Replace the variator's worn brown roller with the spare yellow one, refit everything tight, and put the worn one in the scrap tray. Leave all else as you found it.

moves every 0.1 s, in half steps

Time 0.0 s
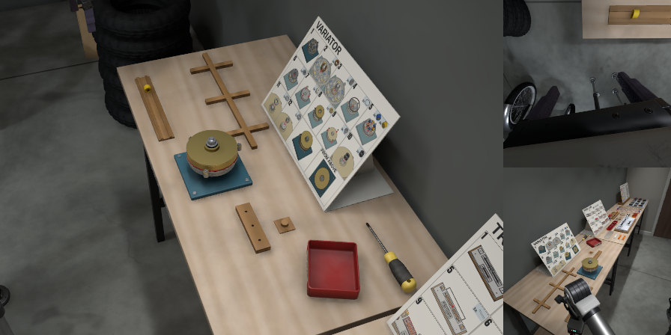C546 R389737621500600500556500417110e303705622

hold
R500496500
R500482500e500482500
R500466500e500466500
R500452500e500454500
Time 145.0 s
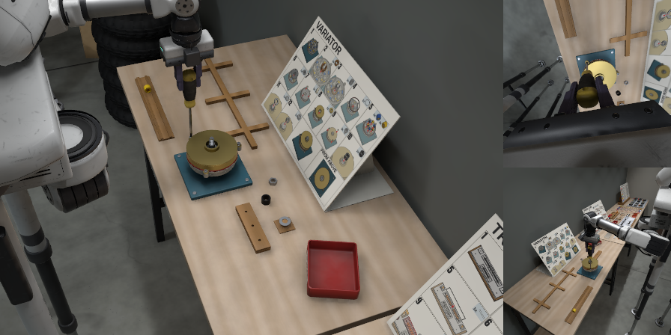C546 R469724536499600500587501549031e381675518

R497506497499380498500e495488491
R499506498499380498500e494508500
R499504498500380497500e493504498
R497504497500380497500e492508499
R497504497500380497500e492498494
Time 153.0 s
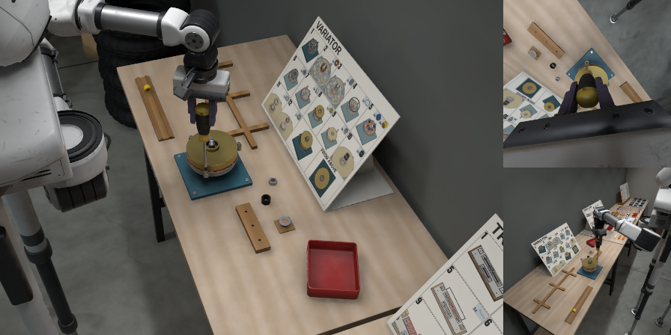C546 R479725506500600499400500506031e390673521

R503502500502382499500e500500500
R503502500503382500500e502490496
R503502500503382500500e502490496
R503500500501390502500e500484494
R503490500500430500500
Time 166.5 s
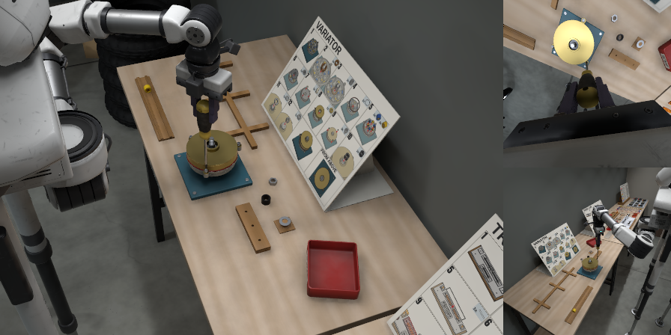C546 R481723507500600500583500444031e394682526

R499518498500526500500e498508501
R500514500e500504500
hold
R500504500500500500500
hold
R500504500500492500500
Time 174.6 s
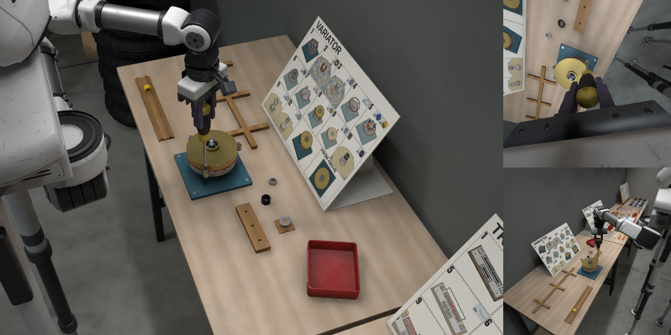C546 R480724506500600500445500417031e391671521

R500482500500542500500e505522512
R496492501500590500500e506538519
R496500501500614500500e507546520
R497500500500618500500
R497500500500618500500e505528512
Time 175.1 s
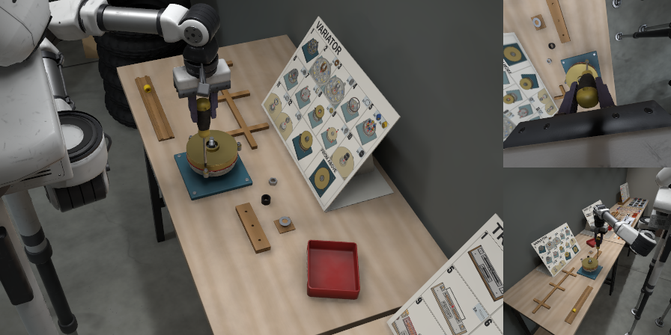C546 R479722506500600500403500476031e393680525

R497500503500618500500e497500500
R496500501500620500500e497502500
R498500501500620500500e497502500
R501500502500618500500e499496498
R500500503500618500500e500500500
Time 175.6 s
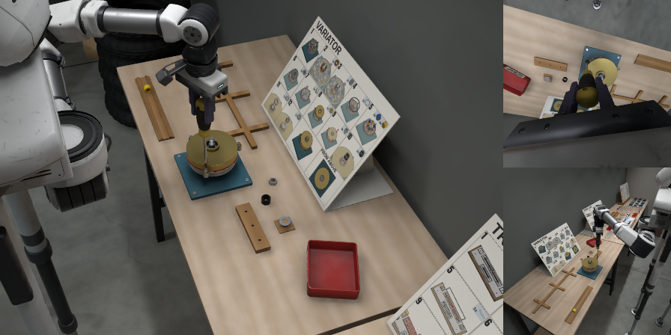C546 R479722507500600500426500568031e392681525

R500498503500620500500e496496498
R501498504500620500500e500500500
R501500504500618500500e501504502
R503502503499618498500e499498498
R503500503500618500500e501502502
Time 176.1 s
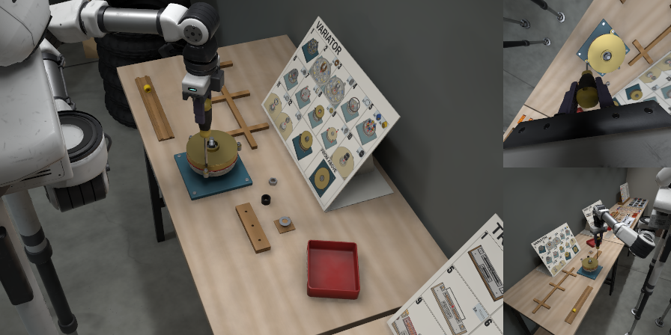C546 R479722508500600499536500593031e392681525

R503498500500620500500e504500502
R504500499500620500500e502494499
R503502500500618500500e507502502
R503504500500618500500e504502502
R504504499500620500500e505504503
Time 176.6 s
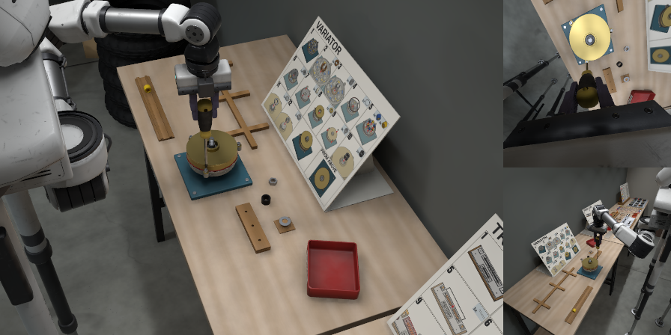C546 R480722508500600500599500511031e393681526

R503502497500620500500e504500502
R502502496500610500500e504508505
R500510497500570500500e501504502
R500518500
R500514500500504500500
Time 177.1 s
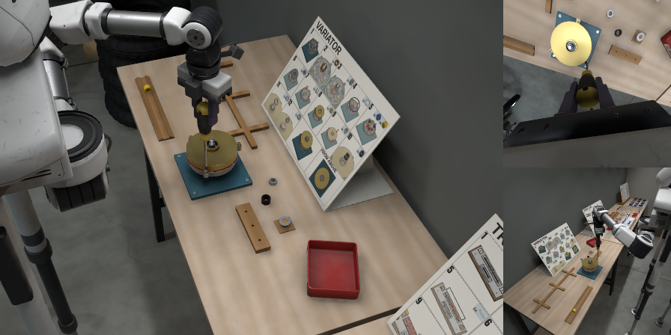C546 R481724507500600500580500440031e394682526

R500512500
hold
hold
R500504503
R500498503
R500496503
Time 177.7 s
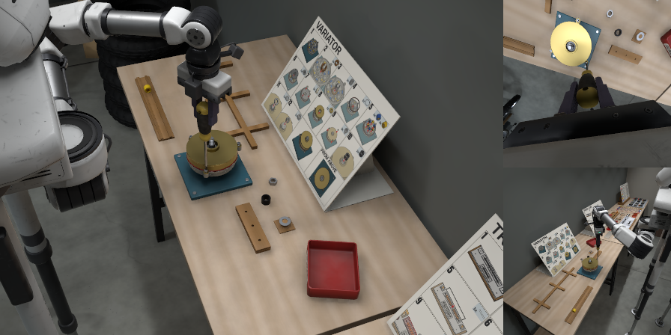C546 R481724507500600500580500440031e394682526

hold
R500500500
R500506500
R501510502
R501508502
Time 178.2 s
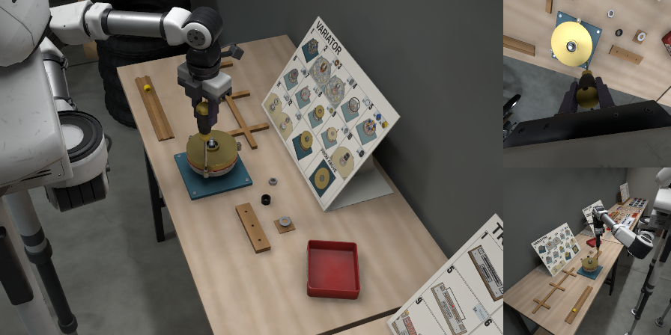C546 R481725507499600500580501440031e394682526

R502506499
hold
hold
hold
hold
R500504500500452500500
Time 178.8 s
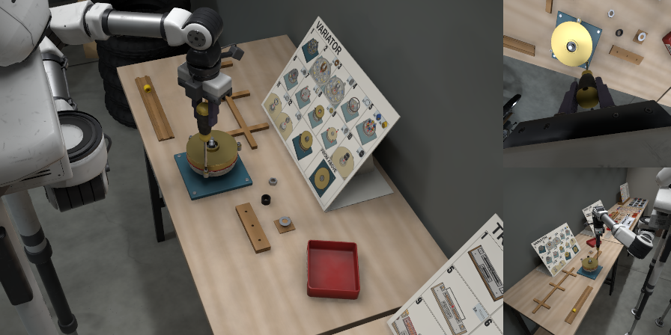C546 R481725507499600500580501440031e394682526

R498504501500404500500
R496504501502382499500
R496504498502380499500e484462479
R497504500500380500500e490478488
R499504498499380498500e496500498
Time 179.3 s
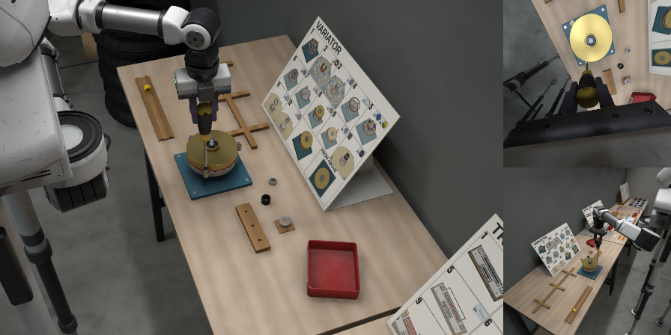C546 R480725508499600500594501534031e391673522

R499504498499380498500e494504500
R499504498499380498500e495500497
R499502498499380498500e496506501
R500502497500380497500e496502498
R500502497502380499500e496498498
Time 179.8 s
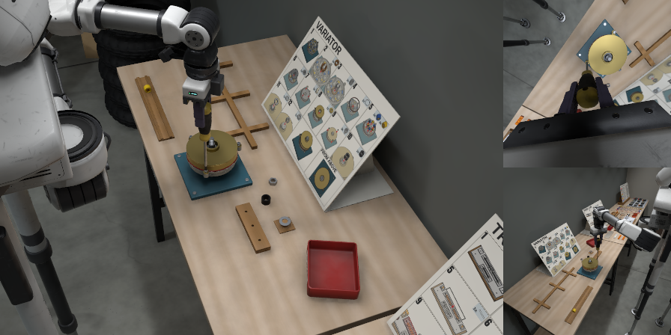C546 R479725507499600500514501599031e390673521

R502502496502380499500e497506503
R502502496502380499500e500506503
R503502497500380497500e499500498
R502502499500380497500e496500498
R502502499502382499500e499498498
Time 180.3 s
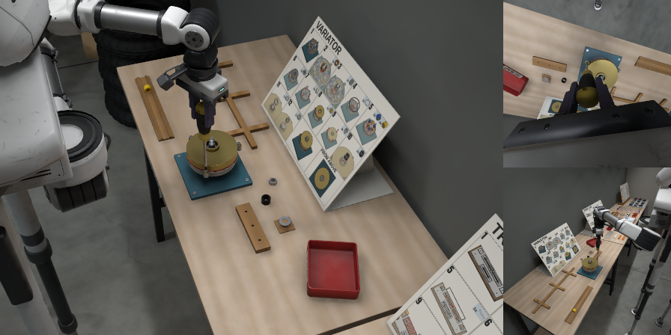C546 R479725506500600499418500557031e390673521

R504502499502382499500e500500500
R504504499502380499500e504508505
R503504500502380499500e502498499
R504504502502382499500e502496499
R504504502500382500500e499484493
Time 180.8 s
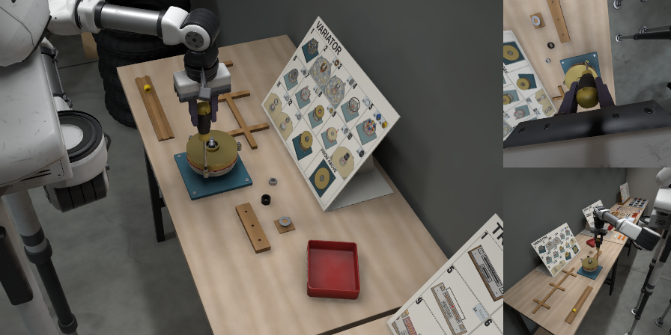C546 R479725506500600500411500454031e391672521

R504502502500388500500e503492497
R503492500502428499500
R502482499500482500500e503500500
R499482498500544500500e505522512
R497492497500592500500e507536518
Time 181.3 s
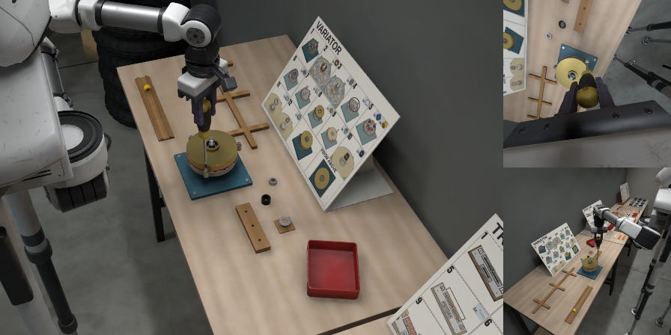C546 R480722506500600500442500418031e391672522

R497498500500616500500e507542520
R496500501500620500500
R496500501500618500500e502528511
R497500500502618499500e497504500
R498500501502618499500e500504500
